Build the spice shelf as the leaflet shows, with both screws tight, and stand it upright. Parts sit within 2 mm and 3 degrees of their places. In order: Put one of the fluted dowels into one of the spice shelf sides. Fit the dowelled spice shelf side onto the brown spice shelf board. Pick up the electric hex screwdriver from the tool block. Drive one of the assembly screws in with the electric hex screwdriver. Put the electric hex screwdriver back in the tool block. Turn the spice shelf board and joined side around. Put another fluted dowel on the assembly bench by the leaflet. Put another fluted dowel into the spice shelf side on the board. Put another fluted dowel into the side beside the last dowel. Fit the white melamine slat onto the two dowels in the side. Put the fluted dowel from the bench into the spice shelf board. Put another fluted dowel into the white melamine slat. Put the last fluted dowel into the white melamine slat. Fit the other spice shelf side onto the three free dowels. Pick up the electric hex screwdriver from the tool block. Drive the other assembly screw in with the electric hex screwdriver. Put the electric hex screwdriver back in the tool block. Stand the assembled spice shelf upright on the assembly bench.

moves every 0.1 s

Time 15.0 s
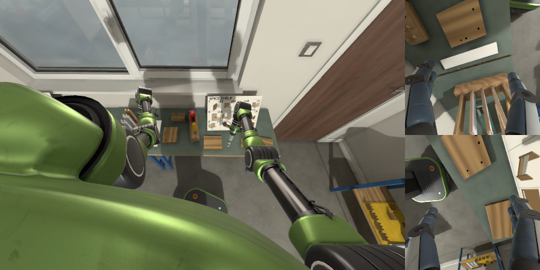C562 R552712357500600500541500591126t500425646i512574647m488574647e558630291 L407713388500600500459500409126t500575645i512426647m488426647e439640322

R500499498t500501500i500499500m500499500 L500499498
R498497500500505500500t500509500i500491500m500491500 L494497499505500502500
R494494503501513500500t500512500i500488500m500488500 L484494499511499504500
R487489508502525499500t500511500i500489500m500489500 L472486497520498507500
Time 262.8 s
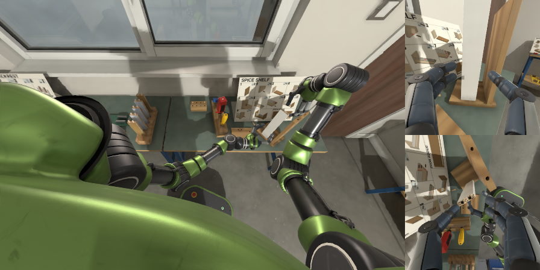C562 R608631354500600500511500401063t500459651i512539651m488538651e583635280 L595676349582498558558501418057t500537645i512463646m488463646e472657280

Rt500458496i500540497m500540497
Ri500527495m500528495
hold
hold
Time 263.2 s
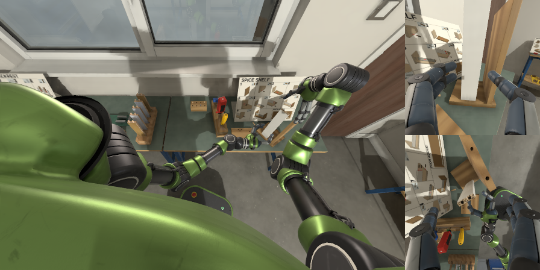C562 R608631354500600500511500401126t500426646i512573647m488573647e583635280 L595676349582498558558501418057t500537645i512463646m488463646e472657280

hold
R505501503500494494500t500508500i500492500m500492500 L490496503505499502500
R513502507499488488500t500512500i500488500m500488500 L479492507511498505500
R523504514499478478500i500489500m500489500 L467490509517497509500
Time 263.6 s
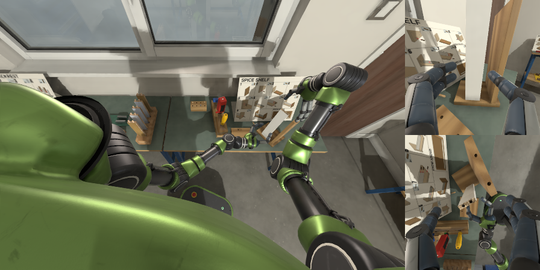C562 R610632355507600500518499402113t500434646i512565647m488564647e583635280 L592675350581497558558508419057t500537645i512463646m488463646e470658279

R530504520498470470500t500509499i500490499m500490499 L459489507523497512500
R534502525497464465500t500510499i500490499m500490499 L447491502530499518500
R534499529497461463500t500510500i500489500m500489500 L437492498537501523500
R531496533496459462500t500511500i500488500m500488500 L430491496541505527500
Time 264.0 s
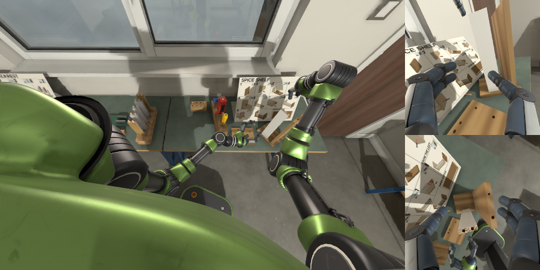C562 R622632363542591506550483415090t500445646i512553647m488553647e582634283 L576672351582493557553545428057t500537645i512463646m488463646e460660272

R528493535495458462500t500512499i500488497m500488497 L427490497543510528500
R523490538494457462500t500511496i500488494m500488494 L427486500543515529500
R517489541493457463500t500512491i500487488m500487488 L428485505542520529500
R510489543492457464500t500513485i500487487m500488487 L428483510541525528500
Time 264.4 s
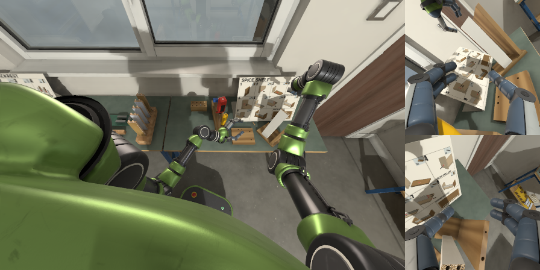C562 R631629376567569526570452447060t500460640i512536639m488536639e580632285 L553668351592497539523586454057t500537645i512463646m488463646e453660264

R505490543491457465500t500512488i500489490m500489490 L428483515539529526500
R498491543490456465500t500511492i500490495m500490495 L427485520538532525500
R492493542489455466500t500510497i500491498m500491498 L427488525536534524500
R486495541488455466500t500509499i500492499m500492499 L427494531536535523500
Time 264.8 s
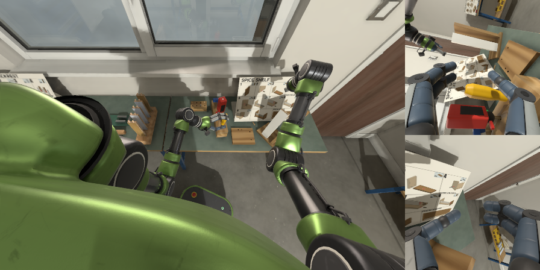C562 R631626390570547554562422487034t500473630i512524631m488525631e578631287 L531664357599513508488599492057t500537645i512463646m488463646e456660270

R480497540487455467500i500494499m500494499 L428500537535536523500
R475501538486455468500t500506500i500495500m500495500 L430505543535537524500
R471505535485455469500t500503498i500498499m500498499 L434509549535536526500
R468510530484455470500t500509495i500493497m500493497 L440511555534534528500
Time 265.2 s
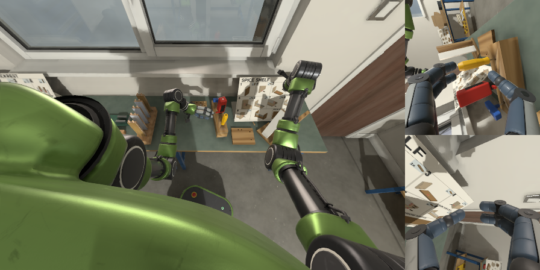C562 R623627403552536578528407524023t500480629i512519630m488519630e577629289 L509667370590540481469587538057t500537645i512463646m488463646e457657290

R465514526484455470500t500503498i500498499m500498499 L448512559533532530500
R463518521483455471500t500507497i500495498m500495498 L460510563531528533500
R462522516482455471500t500499502i500500501m500500501 L473508565529524536500
R463525510480455472500t500497503i500501502m500501502 L487503567527520539500
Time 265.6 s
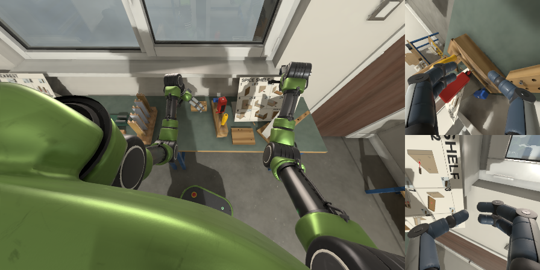C562 R611633411522540589481412544014t500485627i512516629m488516629e575628291 L496672389562575477460556573057t500537645i512463646m488463646e459651307

R463528505479455472500t500496503i500502502m500502502 L499498567524516540500
R465530500479455473500 L508495559520511537500
R467532495478455474500 L514496547516507532500
R470533490477455474500 L517500532512504527500
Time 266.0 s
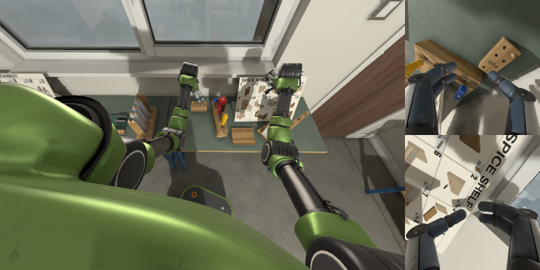C562 R599643411493559581436435542019t500482629i512517631m488517631e573626293 L496673408527596489454523586057t500537645i512463646m488463646e467643319

R472534485476455475500 L518504520509502522500
R477534480476455475500 L515505510506501515500
R482534476475456476500
R487532472474456476500
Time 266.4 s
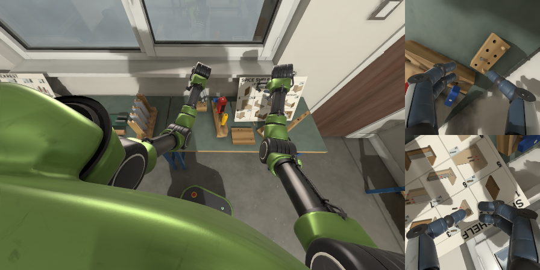C562 R591655405479581554408465516019t500482629i512517631m488517631e570624294 L500674412511599495453510588057t500537645i512463646m488463646e474641321

R492529471473456476500
R498525469472456477500 L501499499500500500500
R503521469472457477500
R508517468472458478500
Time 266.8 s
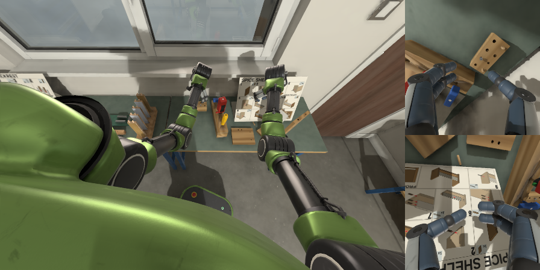C562 R591663395484597517404488476019t500482629i512517631m488517631e569622296 L500674412510599495453509588057t500537645i512463646m488463646e474641321

R510513470472460479500
R511508475476466482500
R510504481481474486500
R507502487488484491500
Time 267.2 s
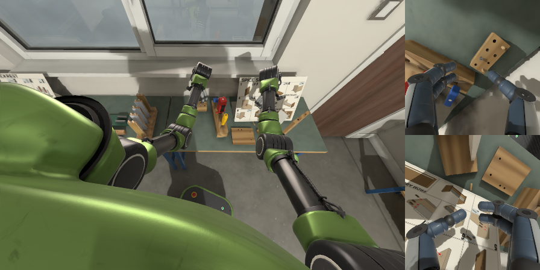C562 R594666387502599489417495445019t500482629i512517631m488517631e566621298 L500674412510599495453509588057t500537645i512463646m488463646e474641321

hold
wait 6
R501499498
hold
hold
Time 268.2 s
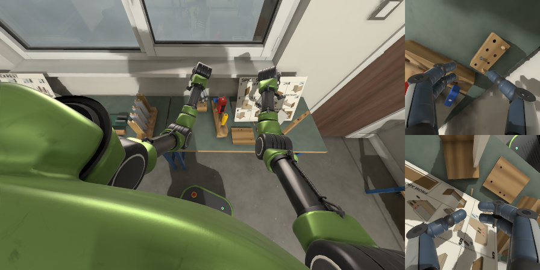C562 R595667385505599485419495442019t500482629i512517631m488517631e566621298 L500674412511599495453509588057t500537645i512463646m488463646e474640321

R501499498
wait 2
R500502498 L500501499
R500508498e501507501 L500507499e501507502
R500516498e501515502 L500515499e501516502
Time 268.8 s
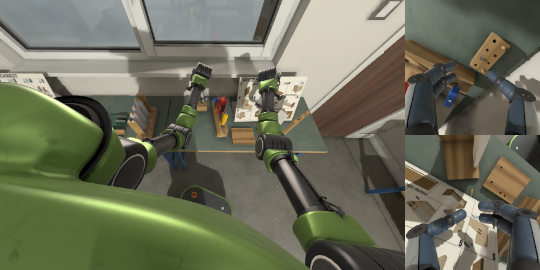C562 R595667385505599485419495442019t500482629i512517631m488517631e566621298 L500675412511599495453509588057t500537645i512463646m488463646e474640321

R500521499e501521502 L500521498e501522502
R500519499e501519502 L500519499e501520502
R500512499 L500512499
hold
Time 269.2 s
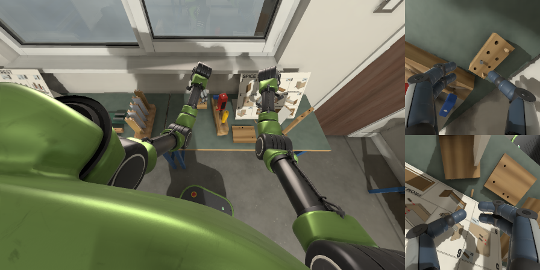C562 R595667385505599485419495442019t500482629i512517631m488517631e566621297 L500674412510599495453510588057t500537645i512463646m488463646e474640321

hold
hold
hold
hold
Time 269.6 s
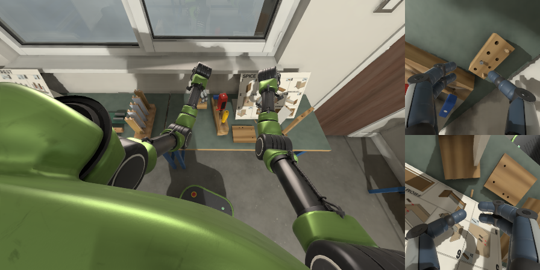C562 R595667385505599485419495442019t500482629i512517631m488517631e566621298 L500674412511599495453509588057t500537645i512463646m488463646e474641321

R501508498 L505500510
R501519496500499501500 L510499522
R502532493 L514499530
R502542491 L514499531
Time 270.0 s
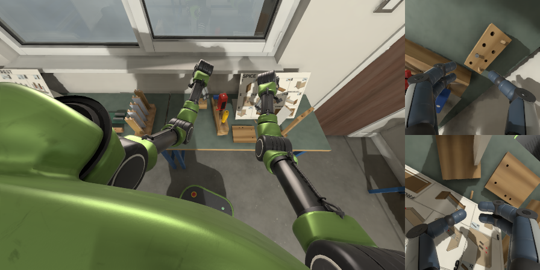C562 R596673384504599485419495441019t500482629i512517631m488517631e566622297 L503674419510599495453510588057t500537645i512463646m488463646e476636325

R503547490 L510499522
R503549490
R503545491 L502498504
R502542491
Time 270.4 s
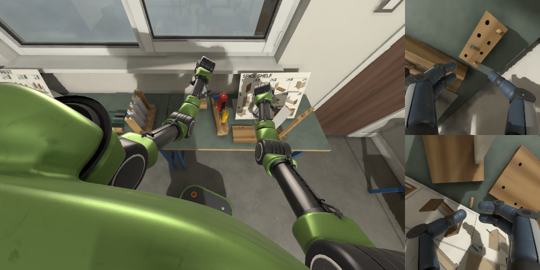C562 R596688382504599485420494441019t500482629i512517631m488517631e566626294 L505674423510599495453510588057t500537645i512463646m488463646e478632330

R502536492
R502530494
R501519496
hold
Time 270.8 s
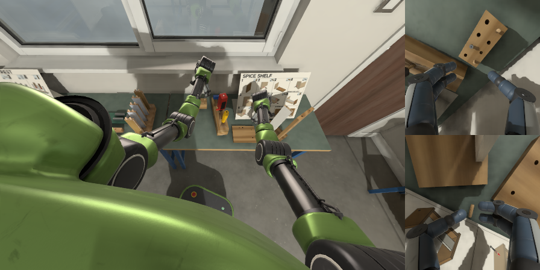C562 R597698380504599485420494441019t500482629i512517631m488517631e567626294 L505674423511599495453509588057t500537645i512463646m488463646e478631330

hold
R500500498
hold
hold
R501505499500501500500t500501500i500499500m500499500
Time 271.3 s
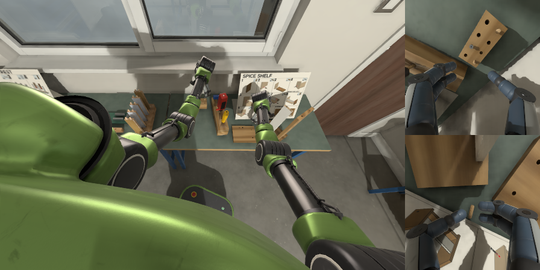C562 R597698380504599485419495441019t500482629i512517631m488517631e567626294 L505674423511599495453509588057t500537645i512463646m488463646e478631330

R501510499499502500500t500504498i500497499m500497499
R501513498t500502499i500499499m500499499
R500514497t500504498i500497499m500497499
R500512498t500499501i500500501m500500501
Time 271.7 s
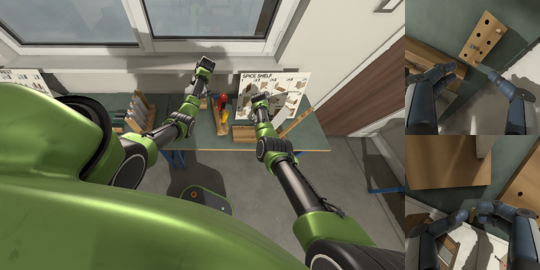C562 R597703380504599484418494442013t500485628i512515630m488515630e567623296 L505674423511599495453509588057t500537645i512463646m488463646e478631330

R500511498
R500507498i500501501m500501501
hold
Rt500499501
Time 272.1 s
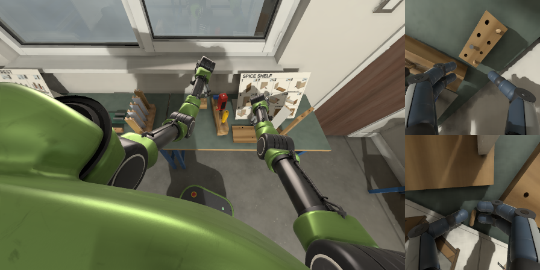C562 R597705381504599484418494442014t500484628i512515631m488516631e568621298 L505674423511599495453509588057t500537645i512463646m488463646e478632330

hold
R500501497499500500500t500498502
hold
hold
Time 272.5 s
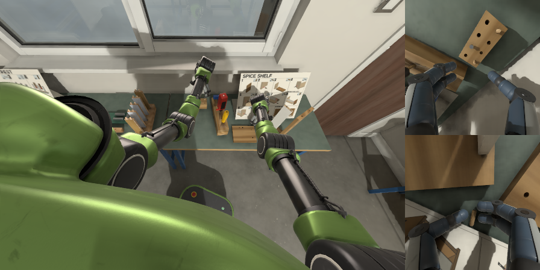C562 R597705381504599484418494443014t500485628i512516631m488516631e568620299 L505674423511599495453509588057t500537645i512463646m488463646e478631331

Rt500497502
hold
Rt500502502i500496500m500496500
Rt500503501i500495500m500495500
Rt500504501i500495500m500495500
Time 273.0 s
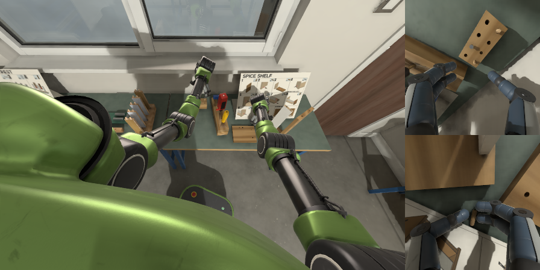C562 R597705381505599484418494443009t500487629i512512631m488512631e568620299 L505674423511599495453509588057t500537645i512463646m488463646e478631330

Rt500504501i500495500m500495500
Rt500504501i500495500m500495500
Rt500504501i500495500m500495500
Rt500504501i500495500m500495500
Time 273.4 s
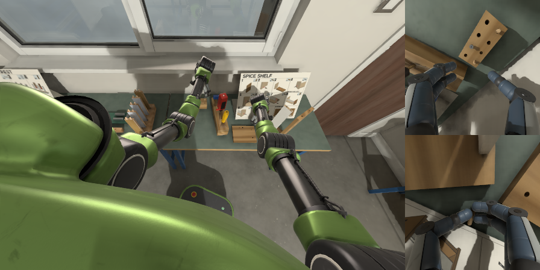C562 R597705381504599484418494443000t500491629i512507631m488508631e568620299 L505674423511599495453509588057t500537645i512463646m488463646e478631330

Rt500499500i500499499m500499499
Rt500501499i500499499m500498499
Rt500502498i500499498m500498498
R499499496m500497499
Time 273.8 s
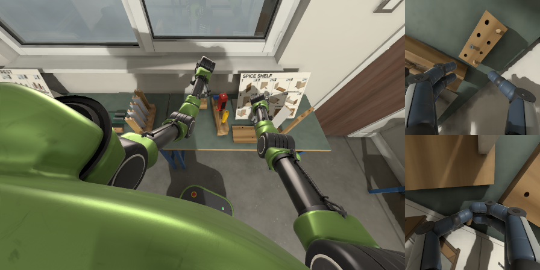C562 R597705381504599484418494442000t500492628i512505630m488508630e568620299 L505674423511599495453509588057t500537645i512463646m488463646e478631330

R499496496
R499492496
R499490496t500501500
R499487497i500500501m500498499
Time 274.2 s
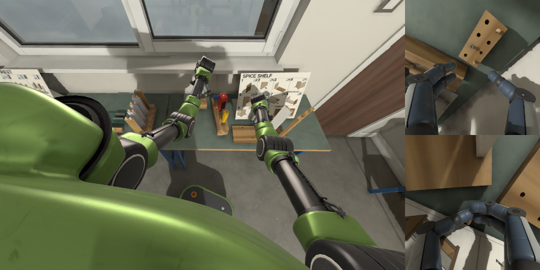C562 R597703380504599483418494443000t500493628i512505629m488508631e567622297 L505674423511599495453509588057t500537645i512463646m488463646e478631330

R500486498t500500501
R500486498m500498498
R500486498
R500485499
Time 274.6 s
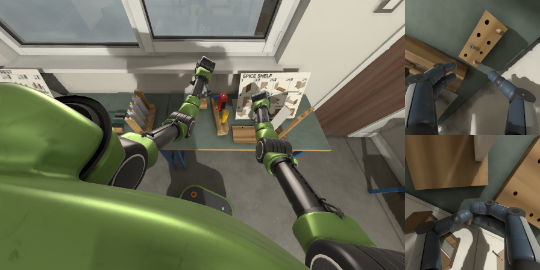C562 R597699380504599483418494442000t500492629i512505630m488508631e567624295 L505674423511599495453509588057t500537645i512463646m488463646e478631330

R500485499
R500488498
R500493498
hold
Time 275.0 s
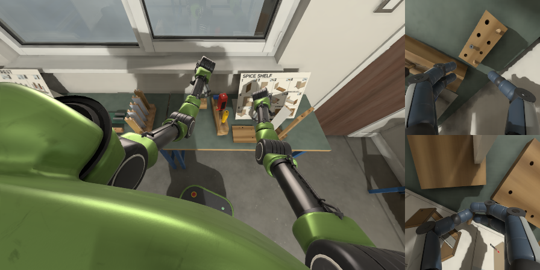C562 R597696380504599483418494442000t500492629i512505630m488508631e567625294 L505674423511599495453509588057t500537645i512463646m488463646e478631330

hold
hold
R499487501
R498475503
R496463506501501500500
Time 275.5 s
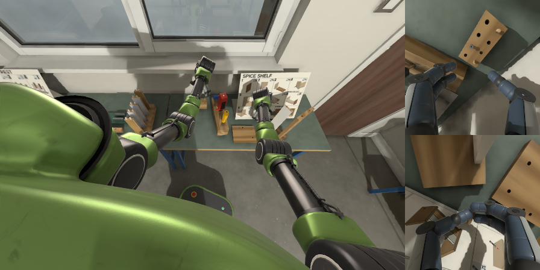C562 R597693381504599484418494443000t500492629i512505630m488508631e567625294 L505674423511599495453509588057t500537645i512463646m488463646e478631330

R494457507502502501500
R489458508506506504500
R484461508511511508500
R476463504519519513500
